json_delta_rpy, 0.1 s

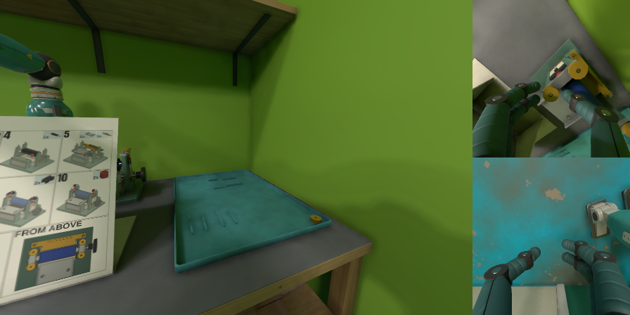R -82 -337 347, 0 0 -100, 34 94 0, 33, tips 0 -26 146, 12 24 147, -12 24 147. L 115 776 973, 0 0 -100, 93 37 0, 34, tips 0 26 146, 12 -25 147, -12 -25 147. Base. Head 46 11. Camera 170 67 1046, 68 70 -19, 72 -70 0

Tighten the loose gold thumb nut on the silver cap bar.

{"left": {"rotation": {"roll": 0.0, "pitch": -0.1, "yaw": 11.3}}}
